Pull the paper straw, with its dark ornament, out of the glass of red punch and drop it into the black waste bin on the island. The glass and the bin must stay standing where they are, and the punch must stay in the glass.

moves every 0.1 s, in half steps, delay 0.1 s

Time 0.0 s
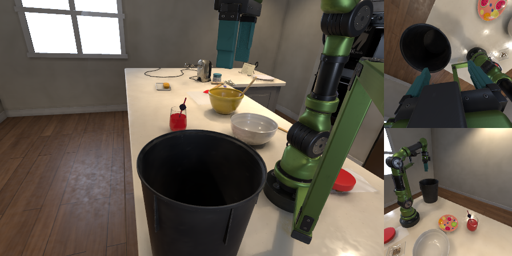C526 R522517356500600500547500588094e586493384

hold
R500502504
R499502511
R496504522500502500500
R493508534500504500500
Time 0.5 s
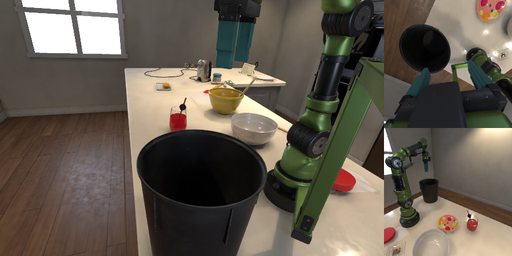C526 R522517357500600500547500588094e587493384

R491510551500506500500
R491512566500508500500
R491516580500508500500
R487518593500510500500
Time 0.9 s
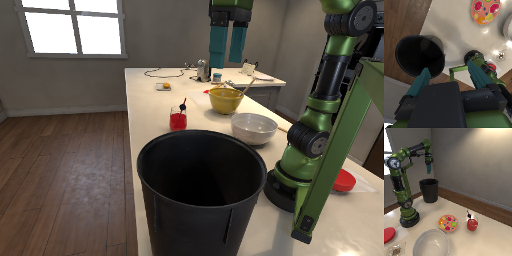C526 R520520370500600500551500586094e589493386

R487518598500510500500
R489520594502510501500
R488520592502510501500
R483520593500510500500
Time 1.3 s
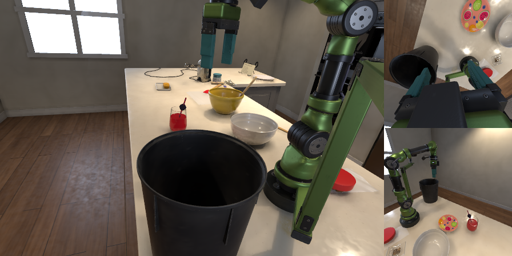C526 R517524391500600500557500582094e591493387

R483520593501510498500
R484518596503512499500
R485518597502512501500
R485522597500510500500
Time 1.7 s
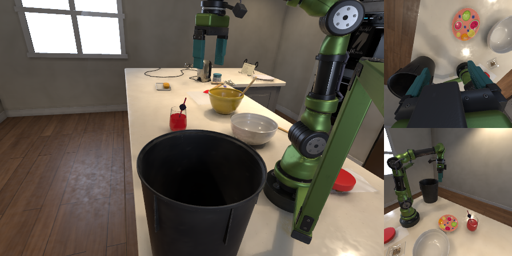C526 R514528412500600500564500577094e585493388

R486524595500510500500
R488522596502510501500
R486520595502510501500
R485522594500510500500
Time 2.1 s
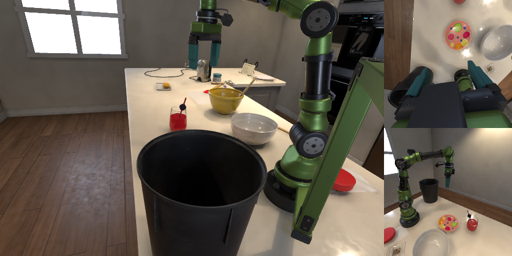C526 R511533433500600500570500572094e575494391

R485520588502510501500
R487516580502508501500
R490514568502506501500
R492514554500506500500
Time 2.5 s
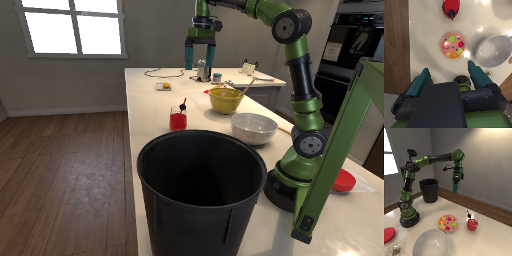C526 R508537452500600500574500567094e563498398

R493512539500504500500
R494508526
R498504514502502501500
hold
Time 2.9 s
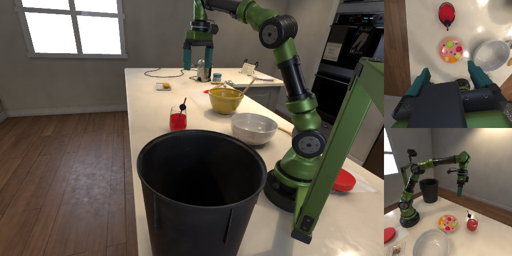C526 R507539460500600500576500565094e557502403

hold
R500500500500500500496
R498508504503500504500
R493518510506502505485
R490532517512506508500
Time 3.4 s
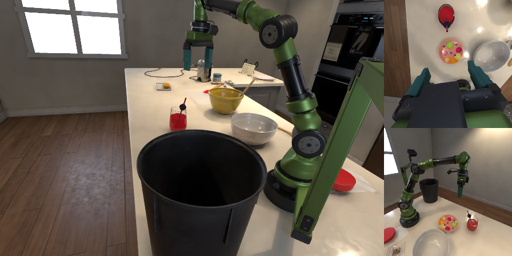C526 R507540460499600501576500564094e558502403

R487546523516508512480
R485552524519508516500
R485554526521510516488
R485554528522510515500
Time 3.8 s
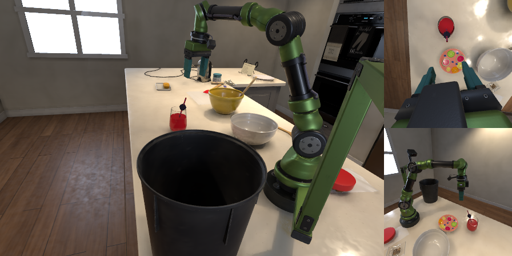C526 R504549465491599512580499560067e561499400

R484554530522510515489e503496484
R486552531520508514500
R486548529518508513496
R491534520515506511500
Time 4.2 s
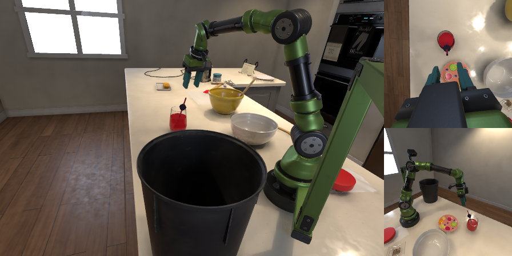C526 R501562471483594528584499554044e562498397

R495520511510502507500
R497508505
R500502500502500501500
R500500500
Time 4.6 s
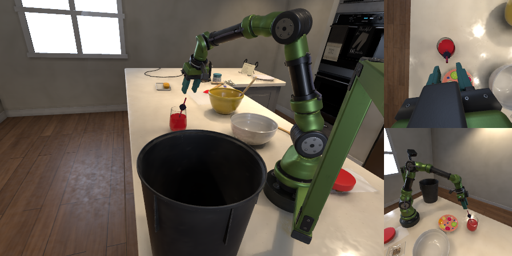C526 R500567474478591536586500552040e562498396

hold
hold
hold
R497506501500500500503
R496514505500500500495
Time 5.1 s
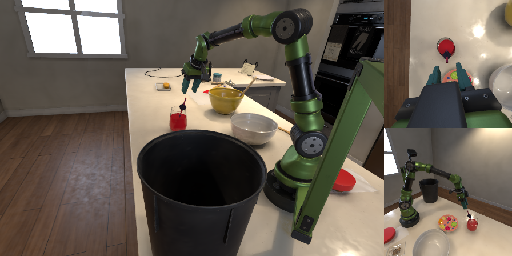C526 R500567474478591536586500552040e562498396

R493524510
R490534513500500500491
R488540516
R489540519500500500484
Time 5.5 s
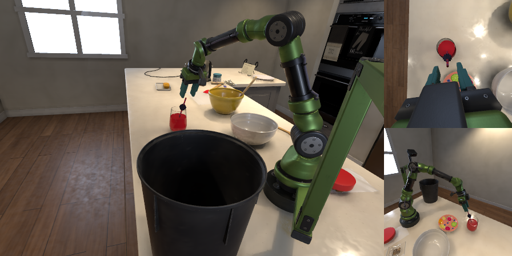C526 R498573476478591536586500552043e559500398

R488538516
R491536515500500500496
R492528512
R495518506
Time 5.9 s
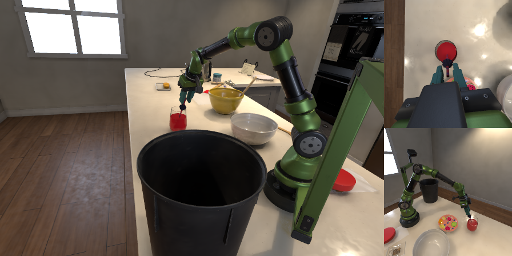C526 R496581480479591536586500552026e554503401

R499508502
hold
R500500500
hold
R500500500500500500497
R500500500500500500508
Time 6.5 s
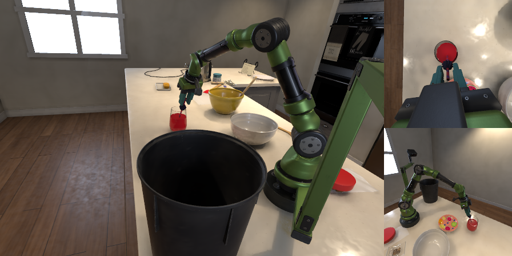C526 R495583481478591536586500552026e552504402

hold
R500500500500500500497
hold
hold
R500500500500500500508
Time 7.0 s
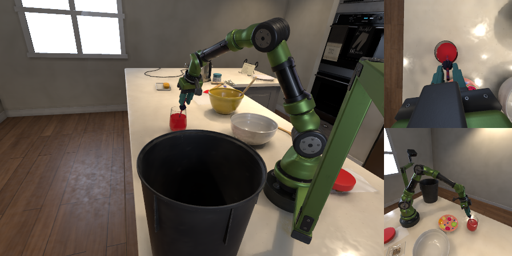C526 R495583481478591536586500552024e552504402

R500500500500500500508
R500500500500500500497
hold
hold
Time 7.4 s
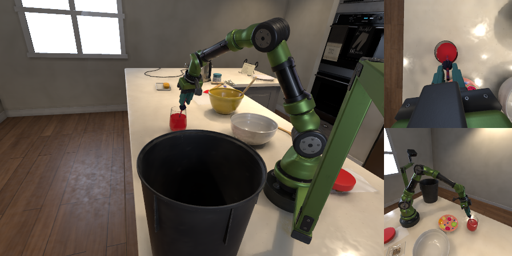C526 R495583481478591536586500552021e552504402

R500500500500500500497
hold
R500500500500500500497
hold
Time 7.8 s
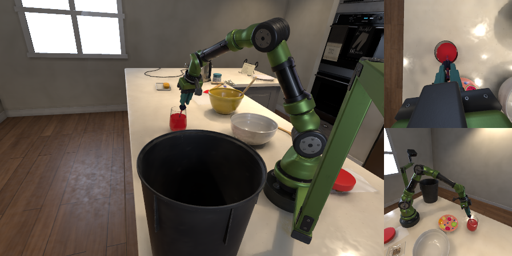C526 R495583481478591536586500552014e552504402

R500500500500500500497
hold
R500500500500500500497
hold
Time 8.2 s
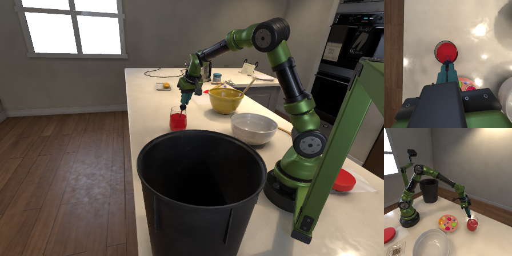C526 R495583481478591536586500552006e552504402

hold
R500500500500500500508
hold
hold
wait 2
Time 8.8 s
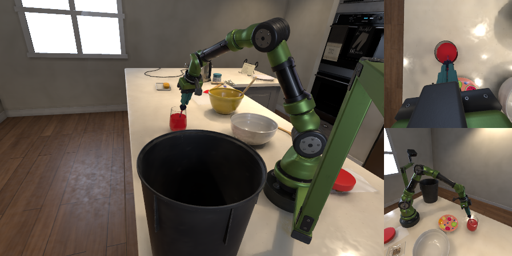C526 R495583481478591536586500552006e552504402

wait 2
R501496498
R501490498
R504482497
R505474494
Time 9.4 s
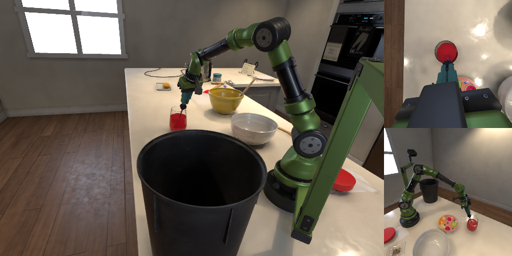C526 R495581480478591536586500552006e553504402

R507462490
R506454487
R506450487
R505446489
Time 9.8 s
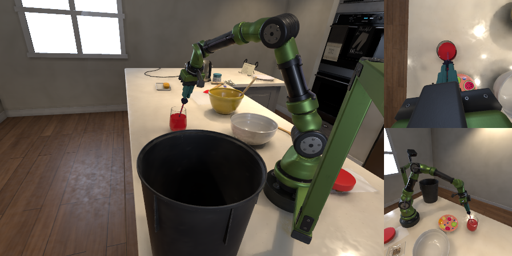C526 R497573478478591536586500552006e556501399

R506446487
R507446486
R508446488
R510448489
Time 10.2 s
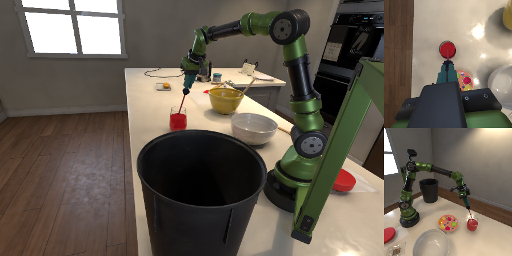C526 R498561475478591536586500552006e561499397

R510448489
R508452488
R504460491
R503470495
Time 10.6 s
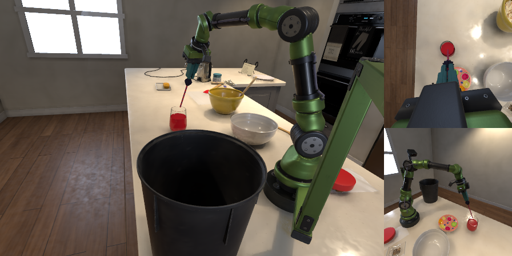C526 R500550473478591536586500552006e565497395

R503480495
R502488496
R499494497
hold
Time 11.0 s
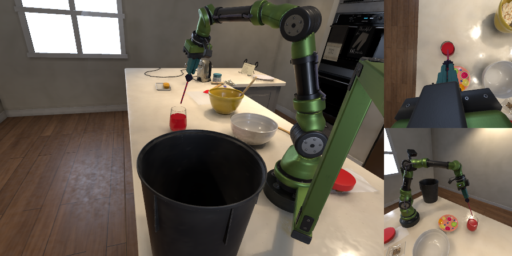C526 R500546472478591536586500552006e567497395

hold
hold
R501496498
R501490494
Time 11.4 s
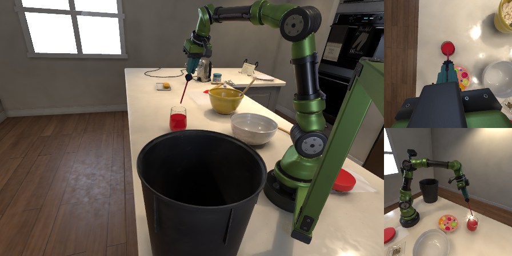C526 R500546472478591536586500552006e566497395

R498480490500498500500
R494472484500496500500
R492462474500494500500
R491454467500494500500
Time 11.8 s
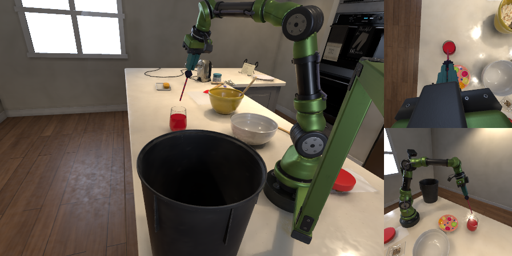C526 R499541469477591536585500553006e568496394

R490446460500492500500
R487444452500488500500
R487446443500486500500
R488450437500484500500
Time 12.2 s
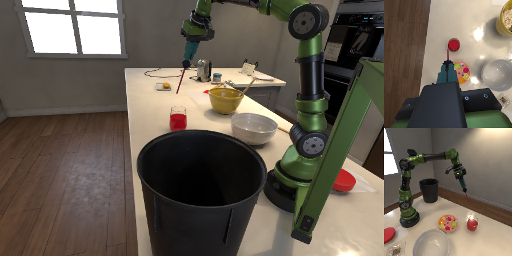C526 R497529459475590534580500560006e570495392

R488456431498482499500
R487458423498478499500
R488460417500476500500
R490464413500476500500
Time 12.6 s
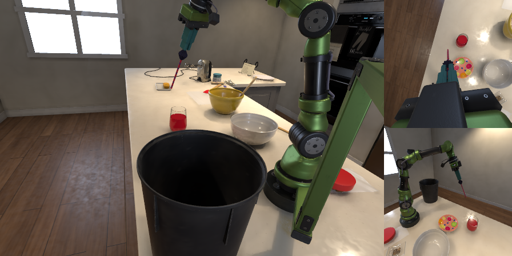C526 R494519443470591530570500571006e574494390

R492468413500476500500
R496472414500474500500
R499478413498472499500
R502482410498472499500
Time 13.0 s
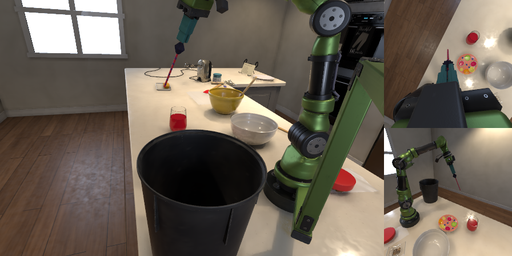C526 R493512424465590524555500583006e579493388

R507484410500472500500
R511484410500472500500
R514486409498470499500
R516490410500470500500
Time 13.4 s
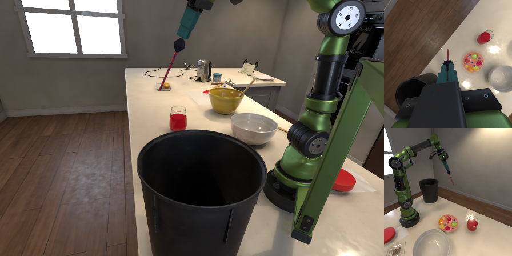C526 R494508404461591516536500593006e585493387

R520492410500468500500
R522494411498468499500
R523496414498470499500
R526498413500470500500
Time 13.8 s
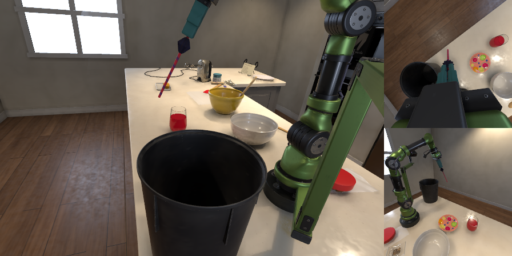C526 R499507384458591506513500599006e590493387

R533502411499468497500
R537504411499468497500
R537506416500470496500
R535510426501474494500
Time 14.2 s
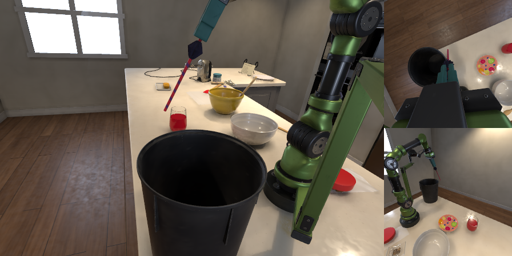C526 R506507365459591496489500599006e594493388

R528524436501476494500
R523544442502478492500
R515568450501482487500
R509584458503486484500
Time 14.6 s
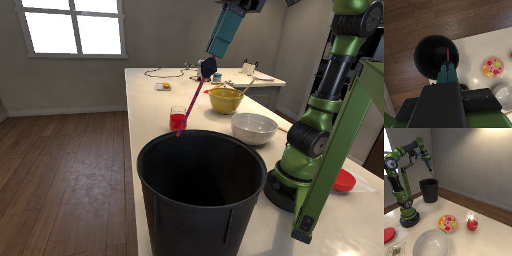C526 R512514351466594490472500596006e595493388

R505586467505490485500
R499582478506494487500
R496578485504496486500
R493574486504496486500
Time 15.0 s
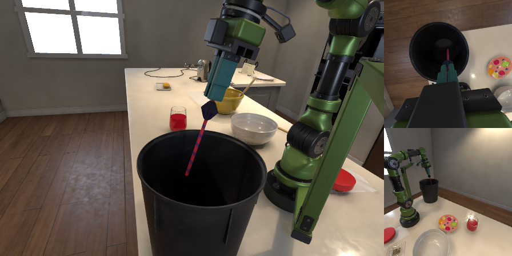C526 R512533344477597492466500594006e592493386

R493566488503498488500
R493558490504498491500
R492548494503500493500
R493536497503500495500
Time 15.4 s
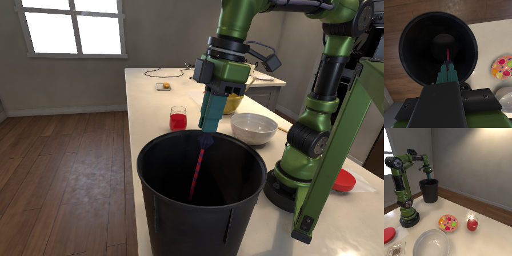C526 R510547342486599495464500593006e587493384

R496524498502500496500
R497514501501500498500
R497508501
hold
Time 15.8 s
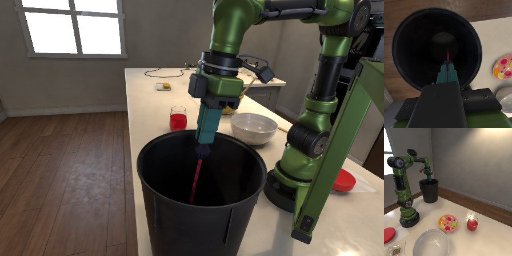C526 R510552342488599496464500593006e584493383

R500500500
hold
R500498500500500500540
R500498500500500500540
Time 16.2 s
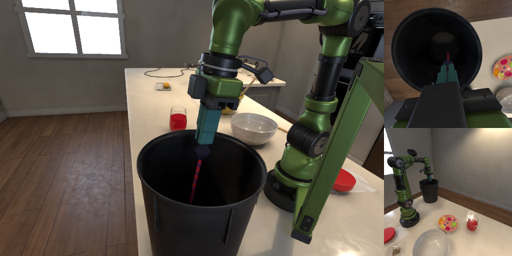C526 R509552342488599496464500593006e584493382

R500500500500500500540
R500500500500500500540
R500500500500500500540
R500500500500500500540
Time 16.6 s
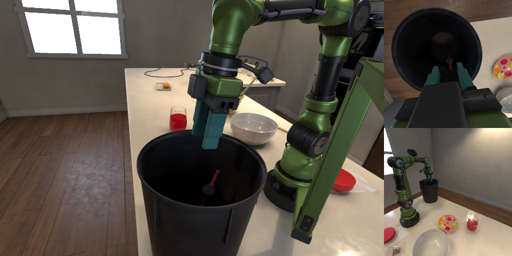C526 R509552342488599496464500593046e584493382

R500500500500500500540
R500500500500500500540
R500500500500500500537
hold
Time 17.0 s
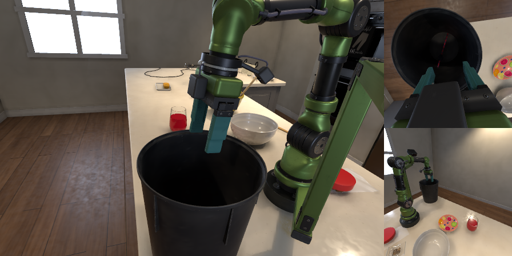C526 R509552342488599496464500593079e584493382

hold
hold
hold
hold
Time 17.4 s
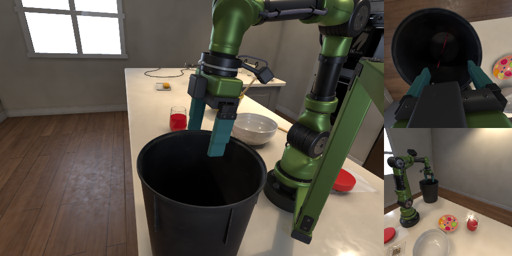C526 R509552342488599496464500593094e584493382

R501490507500502500500
R499476515500504500500
R499458530499506502500
R498444541498508504500
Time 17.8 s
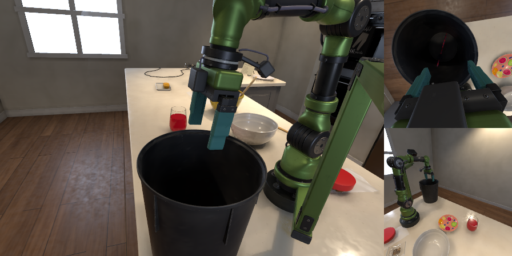C526 R509548344488599496466500594094e585493383

R498434547498512504500
R497430549499512502500
R498430547501512503500
R496436542500510504500
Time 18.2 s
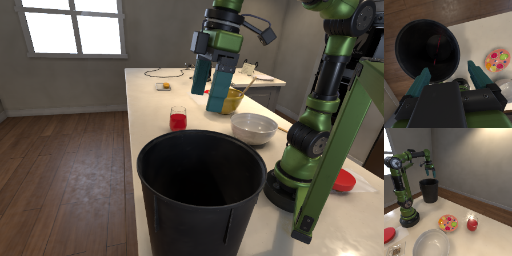C526 R509534354485599496474500596094e588493385

R496452531499508502500
R500470520500506500500
R500486509
R500496504
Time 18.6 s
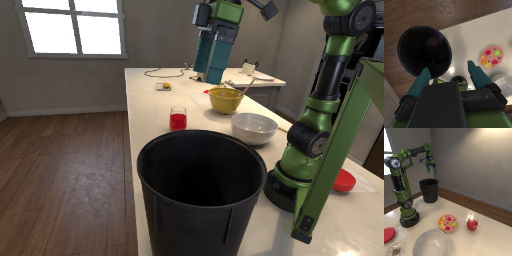C526 R509524360483599496479500598094e588493385

hold
hold
hold
hold
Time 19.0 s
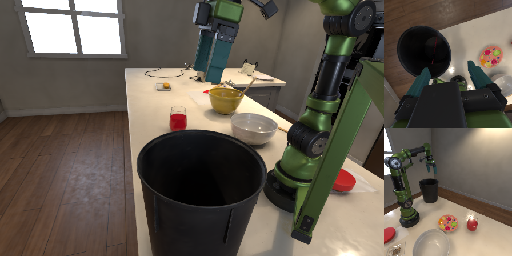C526 R509524361483599497479500598094e588493385

hold
hold
hold
hold
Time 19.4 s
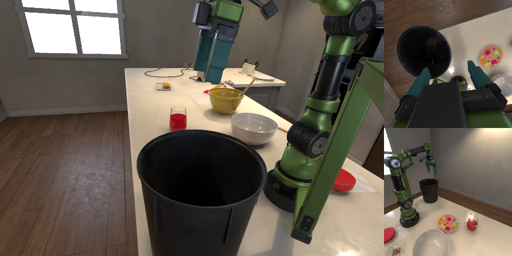C526 R509524361483599497479500598094e588493385

hold
hold
hold
hold
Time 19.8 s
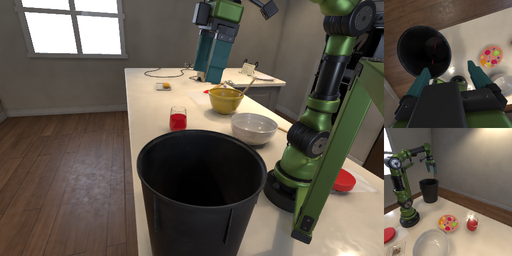C526 R509524361483599497479500598094e588493385

hold
hold
hold
hold
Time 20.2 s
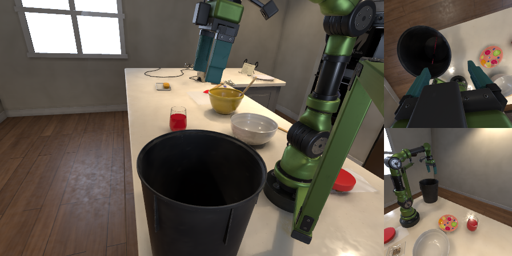C526 R509524361483599497479500598094e588493385

done
